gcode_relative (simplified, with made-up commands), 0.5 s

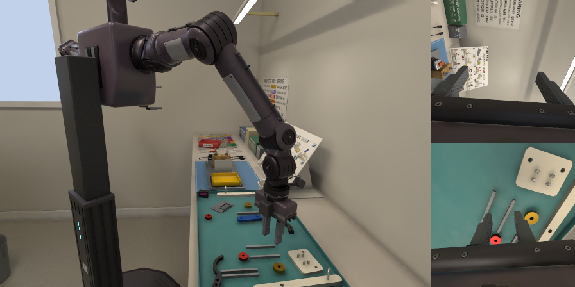R 129 -649 928, 0 1 -100, -24 -97 -1, 35. L 429 303 1241, 71 -71 0, 0 0 100, 110. Base. Camera -413 -919 1349, 72 65 -26, 67 -74 2

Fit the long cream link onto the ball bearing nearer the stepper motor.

T1 G91 G1 X-58.3 Y-85.8 Z-21.6 A-0.4 B0.1 C-20.3 S35.2
T2 G91 G1 X0.1 Y-0.8 Z0.2
